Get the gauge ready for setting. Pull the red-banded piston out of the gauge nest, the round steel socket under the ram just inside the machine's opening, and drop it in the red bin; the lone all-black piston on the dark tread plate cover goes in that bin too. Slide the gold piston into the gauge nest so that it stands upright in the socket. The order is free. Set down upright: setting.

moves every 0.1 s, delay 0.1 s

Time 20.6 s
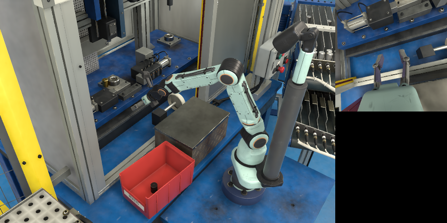C539 R469703516446570546565501576040e543631460

R470499557512498515500
R468501556512498514500
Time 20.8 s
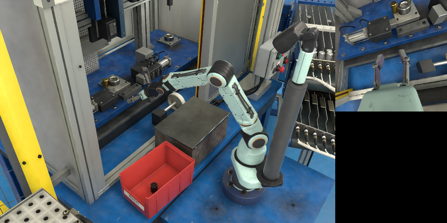C539 R463702527439562550564501577040e536635463

R466502555511499513500
R463504553510499512500
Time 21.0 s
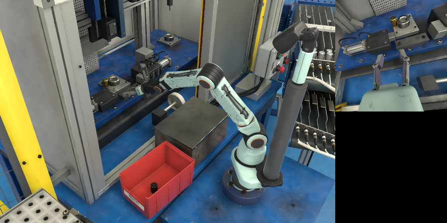C539 R458702537434552554563500577040e529640467

R461505550509499511500
R461506544
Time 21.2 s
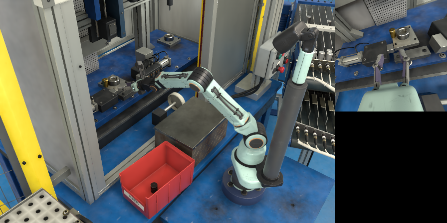C539 R451702547430543557563500578040e523646472

R463507538502499504500
R470506528
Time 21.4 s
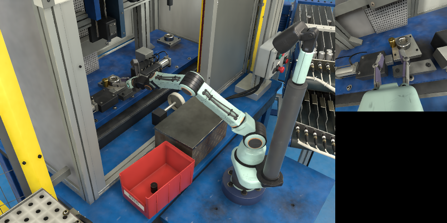C539 R444703555428537558562499578040e517654478

R479506518
R488504508
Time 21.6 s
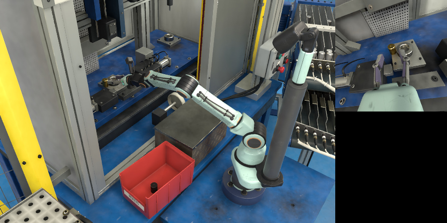C539 R438704561427536558562500578040e515660484

hold
hold
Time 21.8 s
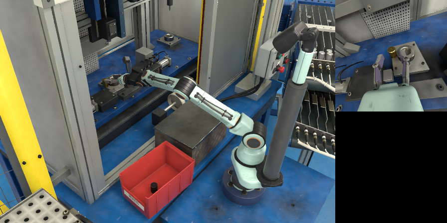C539 R436705563427536558562500579040e514663486

hold
R495504504
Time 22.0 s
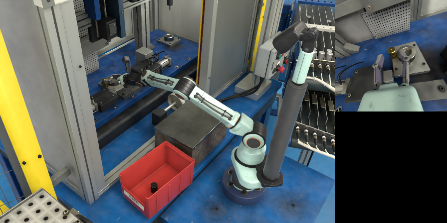C539 R435705563427536558562500579040e514664486

R489508509
R485511513
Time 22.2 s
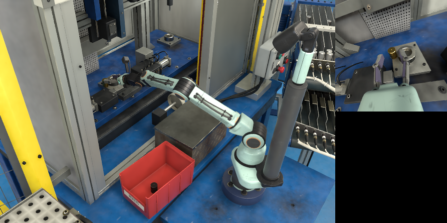C539 R435706564427536558562500579040e514664487

R484511513
R486509511
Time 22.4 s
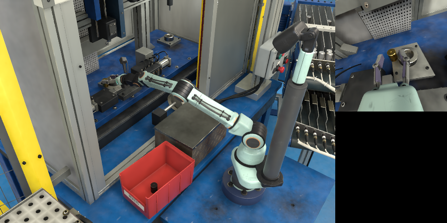C539 R431708567427536558562500579040e512671491

R489507508
R493504504
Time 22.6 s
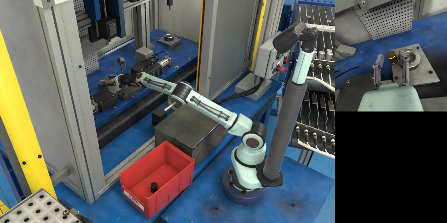C539 R429709569427536558562500579040e512675494

hold
hold
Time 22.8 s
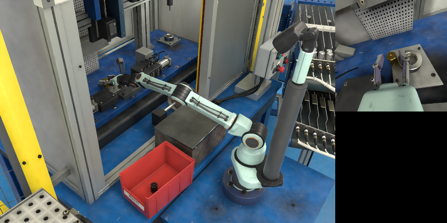C539 R428710569427536558562500579040e512676494

R500500500500500500476
hold
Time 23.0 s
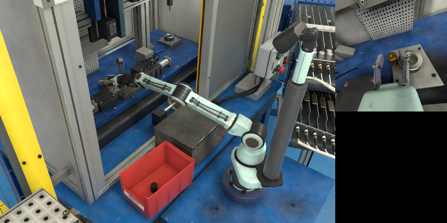C539 R428710569427536558562500579040e512676495

hold
hold
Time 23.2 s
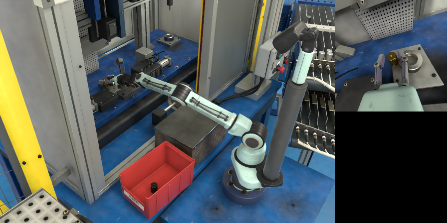C539 R428710569427536558562500579027e512676495

hold
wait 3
R500493500
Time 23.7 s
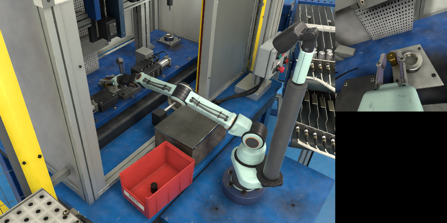C539 R428710569427536558562500579025e512676495

R500485500
R501476501
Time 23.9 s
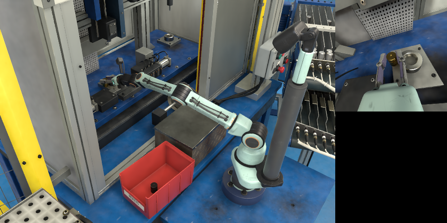C539 R428709569427536558562500579025e512676495

R503474503
R510479507
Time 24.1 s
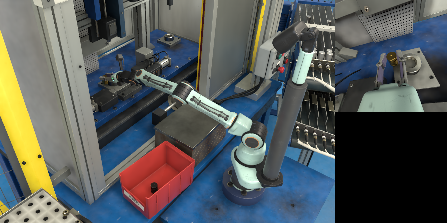C539 R428705569427536558562500579025e513675495

R516487512
R520495514
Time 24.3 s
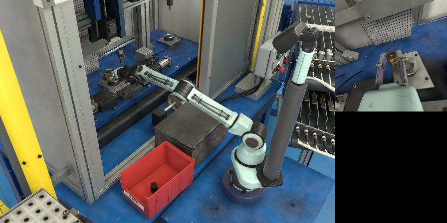C539 R430701571427536558562500579025e514672495

R520500514
R515504510
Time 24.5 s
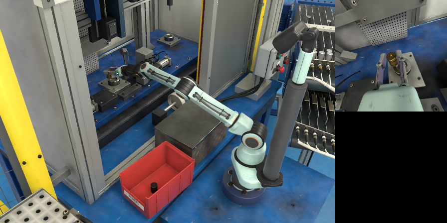C539 R434700574427536558562500579025e515669496

R509507507
hold
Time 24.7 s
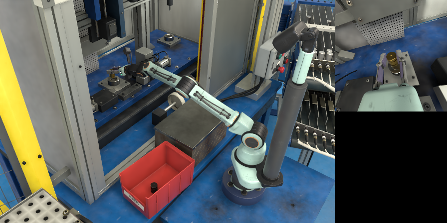C539 R436701575427536558562500579025e516669496

hold
hold
